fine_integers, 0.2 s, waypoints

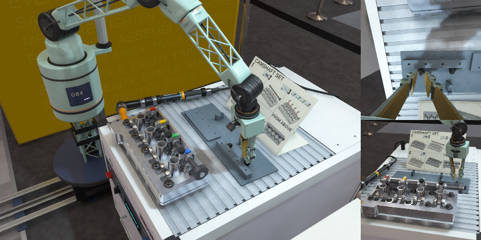R 919 478 70, 3 15 -99, -98 20 0, 26. Camera 1572 -217 995, -67 39 -63, 50 87 0
91937,47835,7015,-19037,23405,1508,2622

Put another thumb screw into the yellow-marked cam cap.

91906,47940,5121,-19102,23294,1494,2622
